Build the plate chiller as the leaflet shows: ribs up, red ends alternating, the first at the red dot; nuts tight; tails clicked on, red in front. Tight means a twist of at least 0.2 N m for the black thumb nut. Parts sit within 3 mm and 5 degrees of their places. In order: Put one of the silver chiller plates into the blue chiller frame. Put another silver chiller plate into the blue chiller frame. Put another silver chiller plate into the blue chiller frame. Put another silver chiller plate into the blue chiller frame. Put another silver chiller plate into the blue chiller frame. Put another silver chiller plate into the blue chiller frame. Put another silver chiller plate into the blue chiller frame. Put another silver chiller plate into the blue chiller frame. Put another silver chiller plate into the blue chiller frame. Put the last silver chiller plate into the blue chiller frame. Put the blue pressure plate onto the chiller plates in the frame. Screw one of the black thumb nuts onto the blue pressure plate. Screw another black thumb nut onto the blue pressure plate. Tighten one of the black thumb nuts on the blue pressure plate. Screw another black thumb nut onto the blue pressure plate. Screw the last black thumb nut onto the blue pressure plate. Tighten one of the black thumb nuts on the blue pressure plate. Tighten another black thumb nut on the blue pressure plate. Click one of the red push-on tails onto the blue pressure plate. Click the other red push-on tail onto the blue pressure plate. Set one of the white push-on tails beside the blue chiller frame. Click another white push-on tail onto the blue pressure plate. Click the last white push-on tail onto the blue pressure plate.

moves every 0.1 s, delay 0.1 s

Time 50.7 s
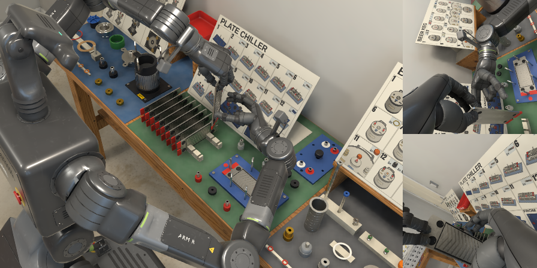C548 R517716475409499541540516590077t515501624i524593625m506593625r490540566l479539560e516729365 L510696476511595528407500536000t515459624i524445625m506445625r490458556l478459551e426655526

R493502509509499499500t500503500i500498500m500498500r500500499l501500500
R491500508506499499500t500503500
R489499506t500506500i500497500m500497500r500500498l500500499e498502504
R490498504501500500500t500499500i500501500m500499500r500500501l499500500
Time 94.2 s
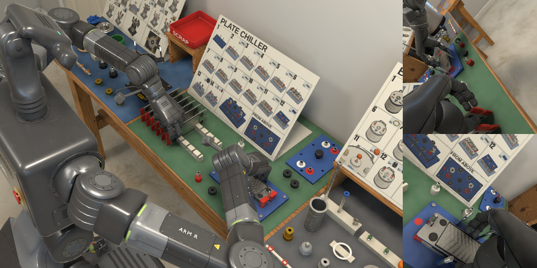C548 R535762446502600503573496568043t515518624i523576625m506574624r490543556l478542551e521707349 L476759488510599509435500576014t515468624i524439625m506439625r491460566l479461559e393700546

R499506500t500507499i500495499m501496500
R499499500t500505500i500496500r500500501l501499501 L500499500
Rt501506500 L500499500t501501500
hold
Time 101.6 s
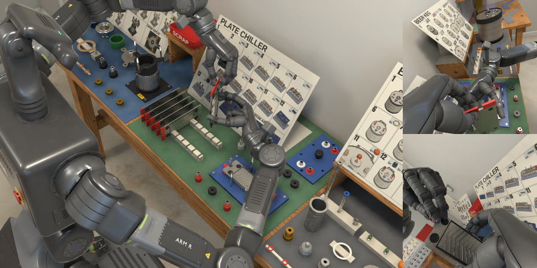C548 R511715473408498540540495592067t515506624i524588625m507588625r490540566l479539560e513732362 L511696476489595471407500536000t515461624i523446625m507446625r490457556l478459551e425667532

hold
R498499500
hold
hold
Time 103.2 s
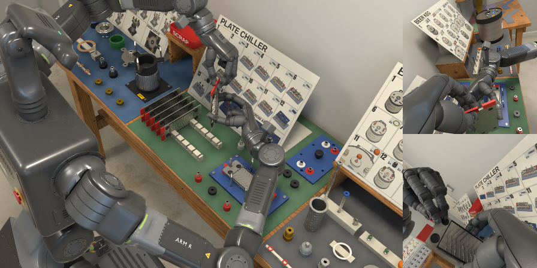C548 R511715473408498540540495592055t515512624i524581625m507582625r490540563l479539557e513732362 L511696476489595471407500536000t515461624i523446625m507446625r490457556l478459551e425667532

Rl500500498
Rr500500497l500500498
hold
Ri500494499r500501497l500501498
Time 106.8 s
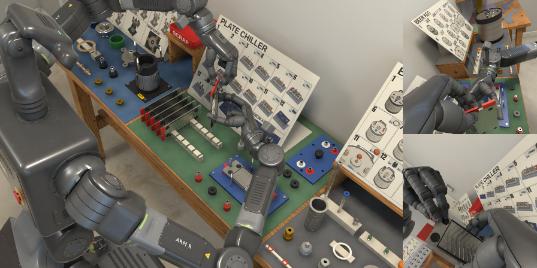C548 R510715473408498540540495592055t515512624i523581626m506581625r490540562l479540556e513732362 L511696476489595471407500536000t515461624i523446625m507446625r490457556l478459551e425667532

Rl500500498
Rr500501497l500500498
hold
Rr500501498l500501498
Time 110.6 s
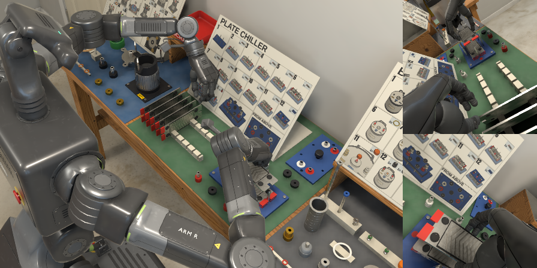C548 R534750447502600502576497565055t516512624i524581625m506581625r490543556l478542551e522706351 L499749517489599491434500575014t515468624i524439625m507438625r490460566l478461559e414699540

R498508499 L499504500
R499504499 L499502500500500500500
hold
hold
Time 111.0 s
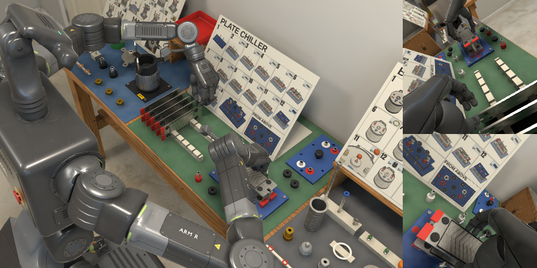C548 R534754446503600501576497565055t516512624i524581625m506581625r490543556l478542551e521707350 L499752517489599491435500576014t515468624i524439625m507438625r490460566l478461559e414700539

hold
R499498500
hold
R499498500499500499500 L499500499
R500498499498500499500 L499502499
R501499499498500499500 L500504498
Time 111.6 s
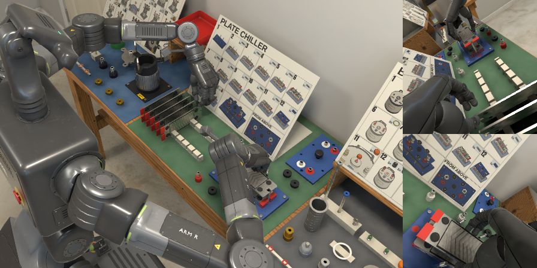C548 R534754446503600501576497565055t516512624i524581625m506581625r490543556l478542551e521707351 L499752517489599491435500576014t515468624i524439625m507438625r490460566l478461559e414701539

R500500500 L500504499
R499501500 L499504499
R499501500 L498504499
R499500500 L498504498
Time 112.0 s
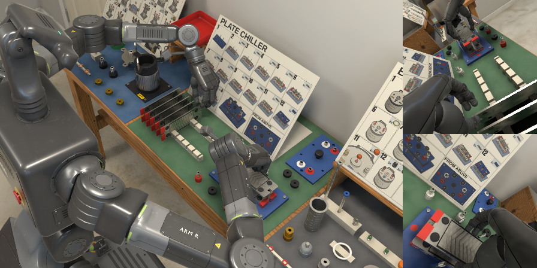C548 R535754446504600499576498565055t516512624i524581625m506581625r490543556l478542551e521708351 L499754517489599491435500576014t515468624i524439625m507438625r490460566l478461559e414702539

R498500500 L499503499
R498500500 L499503500
R498501500 L498504500
R499501500 L498504499
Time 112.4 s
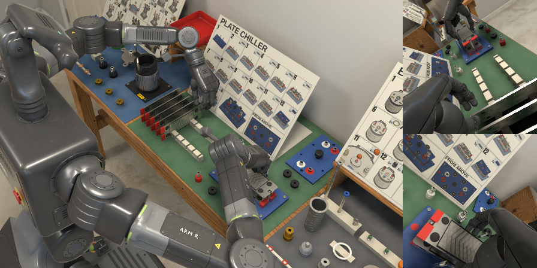C548 R535755446504600499576498565055t516512624i524581625m506581625r490543556l478542551e521708351 L499756517489599491435500576014t515468624i524439625m507438625r490460566l478461559e414703539

R499501500 L498504499
R499504500 L498504499
R499510500 L498504499
R499513500 L499503499501500500500
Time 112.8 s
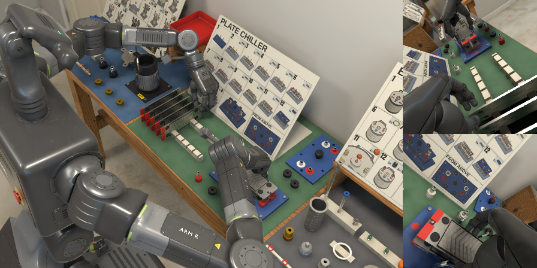C548 R535757446504600499576498565055t516512624i524581625m506581625r490543556l478542551e521709351 L499758516489599491435500576014t515468624i524439625m507438625r490460566l478461559e414704539

R499513500t499511499 L499502500
R499510500 L499501500
R498506499 L498501500
R498502499
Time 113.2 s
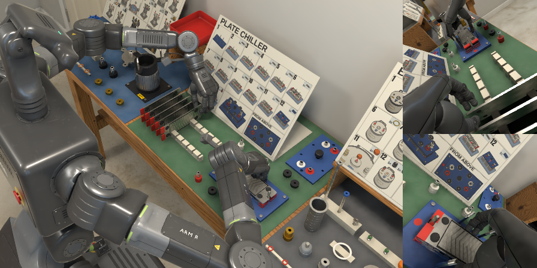C548 R535763446504600499576498565055t515512624i524581625m506581625r490543556l478542551e520711351 L499760516489599491435499576014t515468624i524439625m507438625r490460566l478461559e414704538

hold
R499499500
R499499500499500500500
hold
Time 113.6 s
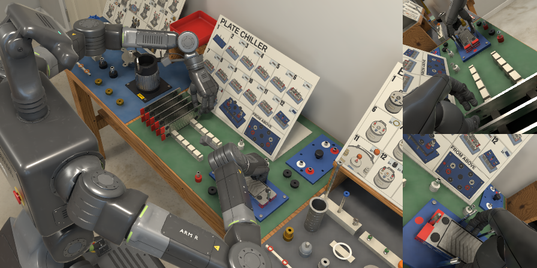C548 R535764446504600499576497565055t515512624i524581625m506581625r490543556l478542551e520712351 L498760516489599492435499576014t515468624i524439625m507438625r490460566l478461559e414704538

hold
Rt500506500i499497500m500497500 L499499501t500495500i500505500m500505500
Rt501500500i500499500m500499500 L498499501
Rt500499500i500501500m500501500 Li500505500m500505500
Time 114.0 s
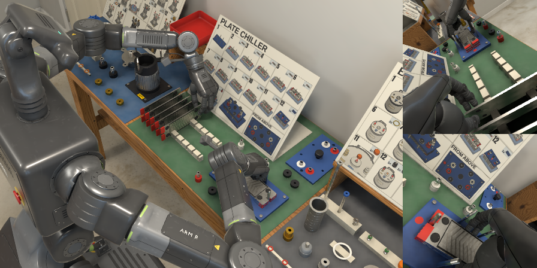C548 R535764446504600499576498565056t515511624i524582626m506582626r490543556l478542551e520712351 L498760517489599492435499576008t515465624i524442626m507442625r490460566l478461559e414704538

R499496500t500498500i500502500m500502500 Lt500495500i500506500m500505500
R498483500t500498500i500503500m500502500 Lt500496500i500505500m500505500
R498469500501500500500t500497500i500503500m500503500e504486500 Lt500501500i500505500m500505500
R498458502503499504500t500492500i500508500m500508500r500500503l501498502e505480498 Lt500496498i499502499m499501499
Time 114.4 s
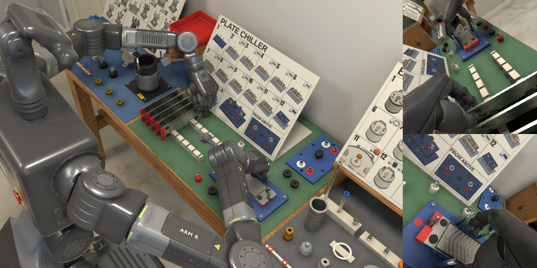C548 R534758446504600499576498565061t515509624i524585626m506584625r490543556l478542551e521709351 L498760516489599491435499576002t515463625i524446626m507446626r490460566l478461559e413704539

R498456504505498508500t500492500i500508500m500509500r500499504l500499503 L499499500t501490496i498504497m499503497r500500498l501499498
R498465507507498512500r500498507l501498506 Lt502484494i498504497m499503497r500500497
R497477509509498515500l500499503 L499497500t502487496l501499497
R496484510511497517500r500500504 L497487498t501488496i499506498m500505498r500500497
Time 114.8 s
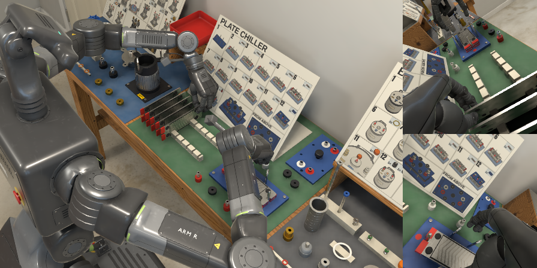C548 R533744449488599508574503567077t515501624i524592626m506593625r490541562l478540556e522703349 L498760516489599491435499576000t515461624i523446625m506446625r490460563l479460557e413704539

R497486510511497517500r500500502l500500502 L495475497500500499500r500500497l500500498e494487505
R497487510511497516500r500500502 L493467495501500498500l500500498e491482507
R496487510511497516500 L491464492502500497500t501489496r500500497l500500498e488481508
R496488510511497517500r500500502l500500502 L487461489504500496500
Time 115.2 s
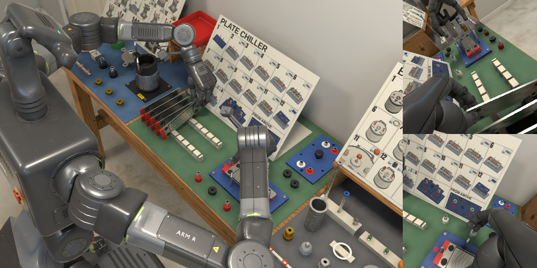C548 R531738454465591522570509571077t515501624i524592626m506593625r490541565l478540558e521703348 L496748514492599493435500576000t515461624i524446625m506446625r490460560l479460555e410698541

R496488510511497517500 L483458487505500494500r500499497l500499498
R496488510511497517500 L480457484506500493500
R496487510511497516500l501499501 L478457482506500492500
R496488510511497516500r500499500 L479455482507500491500r499499498l500499498e478477507
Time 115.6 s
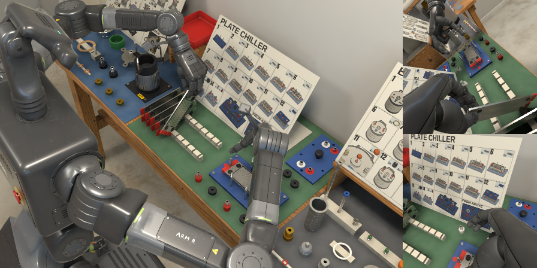C548 R529733459443575533563514576077t515501624i524592626m506593625r490541566l478540559e521706348 L489732509502600502435500576000t515461624i524446625m506446625r490459558l478459553e400690545

R495488511511497516500 L482453483508500491500e481475505
R495489511511497517500 L495454480507497492500e497474500
R497489511511497517500 L509457475507492493500r500498499
R497491511511497517500 L523465468506488495500
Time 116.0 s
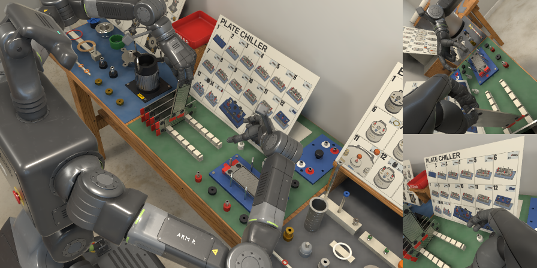C548 R527728464426553541556516581077t515501624i524592626m506593625r490540566l479539560e520711352 L487713501513598513431500572000t515461624i524446625m507446625r490458556l478458551e397680546

R497491511511497516500 L532472463504486496500
R496490511511497516500 L536475461504485497500
R494489511511497517500 L535475462504485497500e545468473
R493489511511497517500 L531476466504486497500e539470472
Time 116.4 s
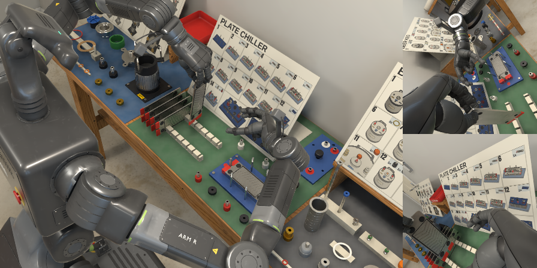C548 R525723468414527543548515586077t515501624i524592626m506593625r490540566l479539560e519719357 L501703486514597522417499556000t515461624i524446625m507446625r490457556l478458551e415668537

R493489512511497516500 L525480472503488497500e531476474
R490490514510497515500 L518485480502491497500
R487490514508498514500 L510489488501495498500
R484494512505499509500 L504494494501497499500
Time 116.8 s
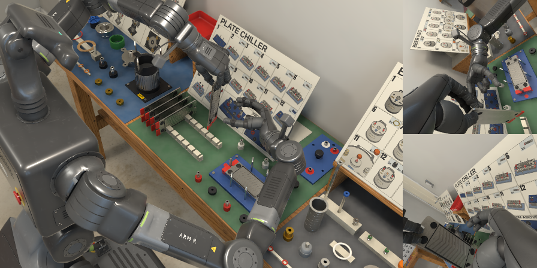C548 R522718474409502542542513590077t515501624i524592626m506593625r490540566l479539560e517726364 L510697477513595527410500545000t515461624i524446625m507446625r490457556l478458551e425660528

R485495509503499504500 L501496497
R488497506 L500497499
R493498503 L499498500500500499500
L499498500
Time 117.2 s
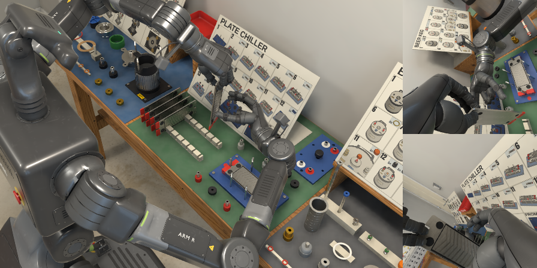C548 R518717476409497541541512591077t515501624i524592626m506593625r490540566l479539560e516729366 L511696476513595528410500543000t515461624i524446625m507446625r490457556l478458551e426659527

hold
hold
hold
R493499502501502500500t500505500i500496500m500495500
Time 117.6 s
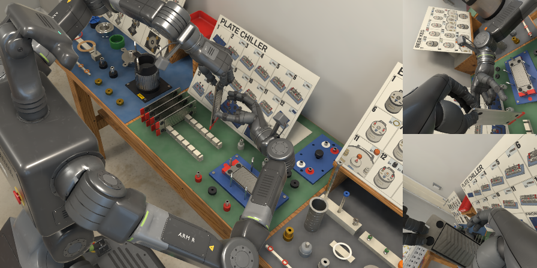C548 R518717476409497541541512591077t515501624i524592626m506593625r490540566l479539560e516729366 L511696476514595528410500543000t515461624i524446625m507446625r490457556l478458551e426659527

R488499504502503501500e497503495
R486499505503503501500t500502500i499500500m500499500e496505495
R488499504503503501500t500505500i499498500m500498500r500500499l500500499 Lt500490497m499506497
R492499503t500501500r499500500
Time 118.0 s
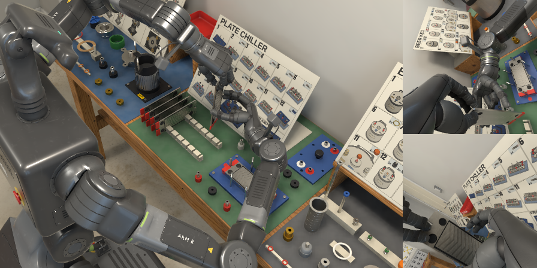C548 R513717478411494545544509589070t515505624i523590626m506590625r490540566l479539560e515730364 L511696476514595527410500543000t515461624i524446625m506446625r490457556l478458551e426660527

R497499501501501500500t500505500i500497500m500497500
Rt500499500m500499500
Rl500500501
hold
hold
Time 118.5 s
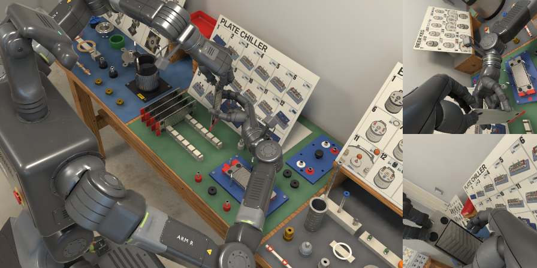C548 R513717478411494546545508589067t515506624i523587626m506587625r490540566l478539560e514731364 L511696476514595528410500543000t515461624i524447625m506446625r490457556l478458551e426660527

R498499501r501500500
hold
R498500501
hold
R498499500
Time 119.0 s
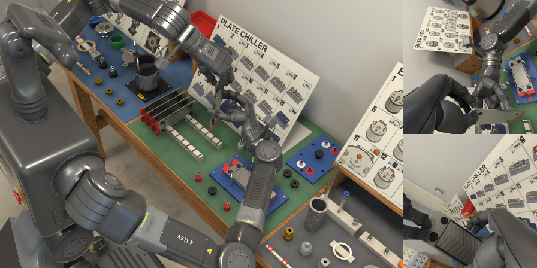C548 R513717479411494546545508589067t515506624i523587626m506587625r490540566l479539560e514731364 L511696476514595528410500543000t515461624i524447625m506446625r490457556l478458551e426660527

hold
hold
R499499500
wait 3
R499498500
hold
hold
R499499500
hold
hold
Rt500503500i500498500m500497500
Rt500505500i500496500m500495500
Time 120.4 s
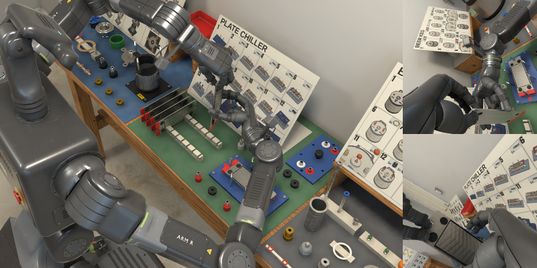C548 R513717479411494546545508589067t515506624i523587626m506587625r491540566l479539560e514731364 L511696476514595528410500543000t515461624i524447625m506446625r490457556l478458551e426660527

Ri500496500m500495500
Rt500505500i500496500m500495500
Rt500504500i500496500m500495500
Rt500499500i500495500m500499500
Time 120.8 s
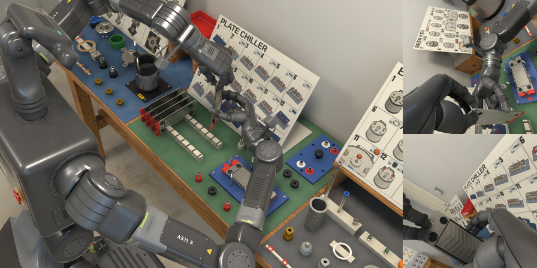C548 R513717479411494546545508589057t515510624i523582626m506582626r491540566l479539560e514731364 L511696476514595528410500543000t515461624i524447625m506446625r490457556l478458551e426660527

hold
Rt500504500i500499500m500498499l500500499
Rt500510500i500499500m500496499r500501498l500501498
Rt500514499i500497500m500494499r500500497l501500497
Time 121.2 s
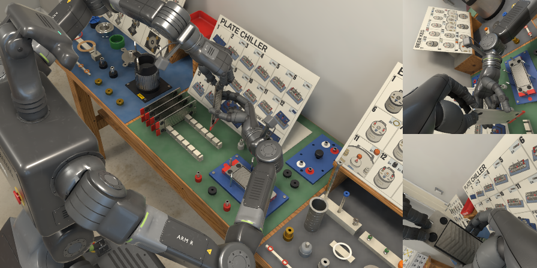C548 R513717479411494546545508589056t515510625i523581626m506581625r491540566l478539559e514731364 L511696476514595528410500543000t515461624i524447625m506446625r490457556l478458551e426660527

Rt500512499l501501497
Ri500495499m500494499r500500497
Rt501511499m500493499r500500497l501500498
Rl500500498
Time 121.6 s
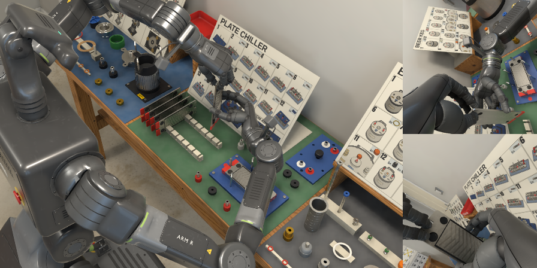C548 R513717479411494546545508589055t515511624i524581625m507581625r491540562l479540556e514731364 L511696476514595528410500543000t515461624i524447625m506446625r490457556l478458551e426660527

Rr499500497l500500498
Lt500492497i499504498m500505497
Rr500500497l500501498 L498496500t500497499i500501499m500502499
L498491500t500501500i500499500m500499500
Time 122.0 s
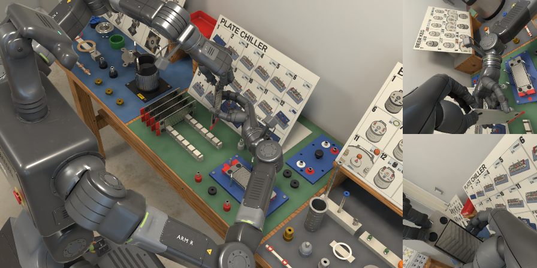C548 R513717479411494546545508589055t515511624i524581625m507581625r490540559l479540554e514731364 L511696476514595528410500543000t515462624i524447625m506446625r490457556l478458551e426659527

L498483499t500501500i500498500m500498500
R499499500499500499500r500501498l500501498 L498478499t500502500i500498500m500498500
R501501497497501496500 L498477499t500503500i500497500m500496500
R503503493495501493500 L497481501t500505500i500494500m500494500r500501502l500501501
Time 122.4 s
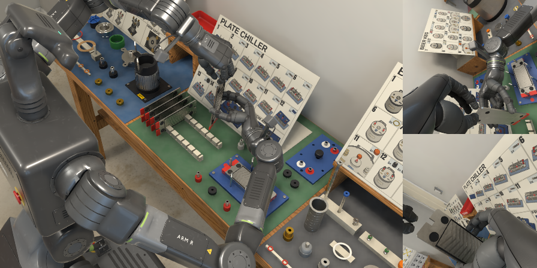C548 R513718478411497546546509589055t514511624i524581625m507581625r491541557l478541551e515730363 L511688476514595528410501543005t515464624i524444625m506444625r490457556l478458551e426656526

R505505490492502489500r499502499 L489489504500502501500r500502506l501502505
R506506488490503486500 L480495510499503501500r500502504l500502504
R507506487489503484500 L470499517498505501500r500502507e473505521
R506507487489503484500 L464501521498507502500l501501503
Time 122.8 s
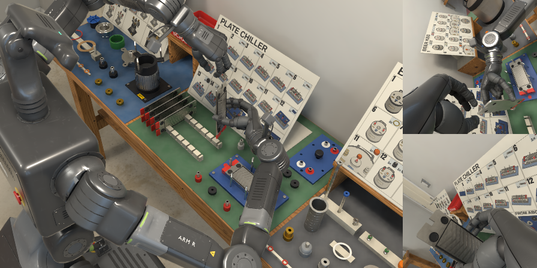C548 R516722473414519548551512585055t514511624i524581625m507581625r490542556l478542551e517722357 L504686479514596526412500547014t515467624i524439625m506439625r490459561l478461555e420657530

R506507487489503484500 L462500522497508502500r500501505l501501503
R507508487489503485500 L462499521497507502500r500500502
R508508487489502485500 L462500521497507502500r500500501l500500502
R507508488489502484500t503511499r500501500 L462502519497508503500
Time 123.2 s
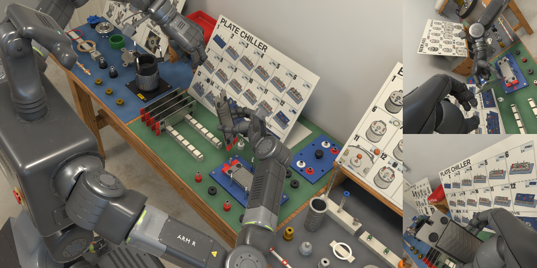C548 R520727468423544546557513581055t514511624i524581625m507581625r490542556l478542551e519714352 L489686488514597521417500556014t515468624i524439625m506439625r490460566l479462558e406662540

R506508488489503484500e504479491 L463510518497508503500e464516515
R506508487489503484500 L465519516498508502500l500499501
R506508486489503484500 L472528512498507502500
R506508486489503484500 L479534509498506502500
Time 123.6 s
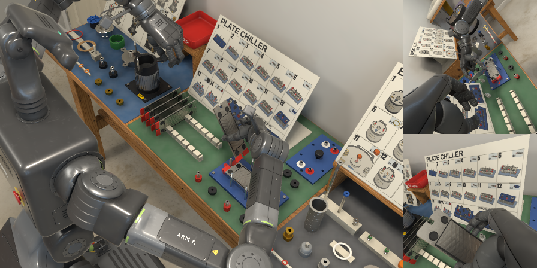C548 R524732462438567540563512577055t516511624i524581625m507581625r490543556l478542551e520706348 L475693494514598516424500565014t515468624i524439625m506439625r490460566l478461559e391670546

R507508487489503485500 L486539506498504502500
R508508487489502485500 L489541505499503502500
R507508487488502484500 L490542503499504501500
R506508487488503484500 L490541502499504501500e485520503
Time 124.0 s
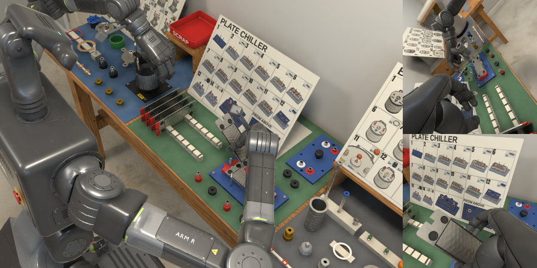C548 R528737457456585530568510572055t516511624i524581625m507581625r490543556l478542551e521703346 L470710497512598513428499570014t515468624i524439625m506439625r490460566l478461560e385680548

R505508487489503484500 L490542502498504501500e487519501
R505509487489503484500t500511499 L492542503498504501500e487518501
R506509488489503484500 L493541502499503501500
R506509489489503485500 L494540501499503501500
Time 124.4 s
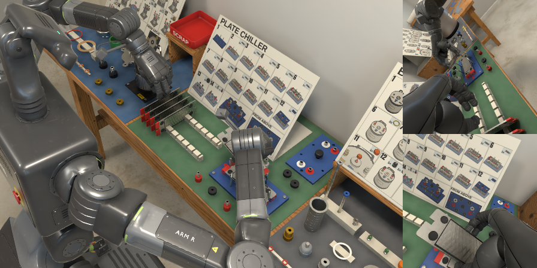C548 R531741451478596517573505568055t516511624i524581625m507580625r490543556l478542551e521701347 L467728497511599510432500574014t515468624i524439625m506439625r490460566l478461560e380688548

R505510489490502486500 L495540501
R504511490491502487500 L496540501499502500500
R503515493493502490500 L497535500
R501518495495501493500 L497529500500501500500
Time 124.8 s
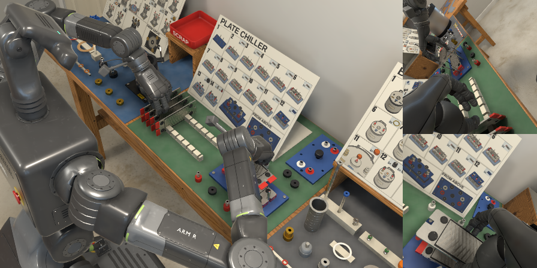C548 R534747447496600505576500565055t516511624i524581625m507580625r490543556l478542551e522703349 L466745498511599509434500575014t515468624i524439625m506439625r490460566l478461560e378695548

R500517497 L498519500
R499513498499500498500 L498512500
R499507499 L499506499
R499503500t499511499 L499503499
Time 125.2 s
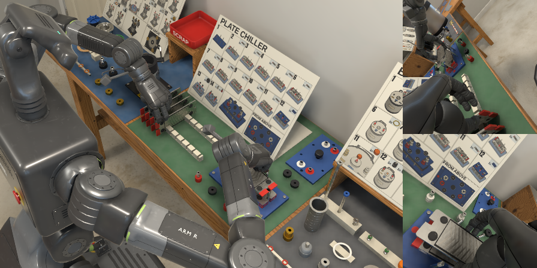C548 R535753446500600502576498565055t516511624i524581625m507580625r490543556l478542551e521705349 L465751498510599509435500576014t515468624i524439625m506439625r490460566l478461560e377698548

R499500500
hold
L499499500
hold
hold
